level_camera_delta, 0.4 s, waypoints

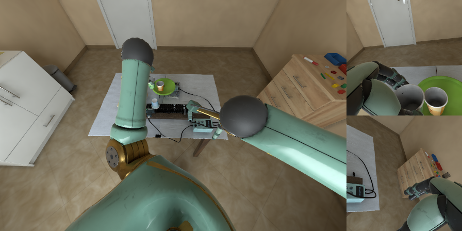R 154 309 157, 0 100 0, 73 0 69, 81, tips 13 -10 103, 18 89 104, 3 89 105. L -127 450 517, 46 85 27, 51 0 -86, 40, tips 13 -12 105, 18 -65 105, 4 -65 105. Camera 1382, 0 85 53, 100 0 0

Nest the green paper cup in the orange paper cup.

R500500500 L512502514499500500499t500499500i500500500m499500500
